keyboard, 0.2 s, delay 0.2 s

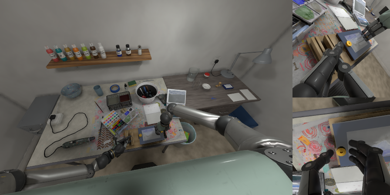R 130 841 311, 0 100 0, -99 0 -13, 38, tips 0 -29 145, 23 27 146, 0 27 147, -23 27 146. L -127 819 229, 59 47 66, 80 -42 -42, 0, tips 0 -23 142, 23 -3 154, 0 -34 158, -23 -9 155. Base. Head -9 52. Camera 889, 0 78 62, 100 0 0

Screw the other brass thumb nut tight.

R> d1 f1
